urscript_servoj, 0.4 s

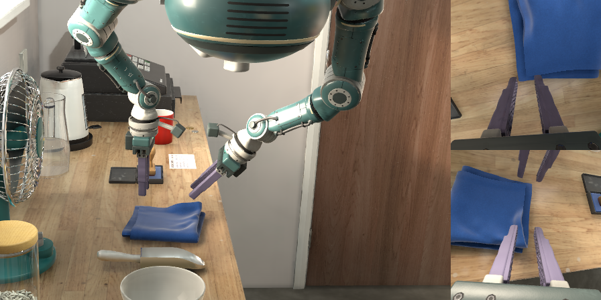R joints 23 11 -70 60 -126 22 -53, 299 56 78, 26 61 -75, 97 -15 22, 26. L joints 60 26 -121 68 -110 39 -39, 320 177 74, 6 -1 -100, -99 16 -6, 26. Torso joints 884. Camera -1272 170 697, 94 -11 -31, -10 -99 5
servoj([0.3977, 0.1941, -1.2257, 1.0391, -2.1931, 0.3795, -0.9225]) # right
rq_move(173) # right
servoj([1.0553, 0.4534, -2.1072, 1.1934, -1.9186, 0.6851, -0.6777]) # left
rq_move(171) # left
set_torso([0.884])

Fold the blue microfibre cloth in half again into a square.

servoj([0.3442, 0.2833, -1.1259, 1.3449, -2.4421, 0.5753, -0.6899]) # right
servoj([1.1735, 0.5625, -2.1153, 1.4508, -2.0016, 0.7744, -0.5452]) # left
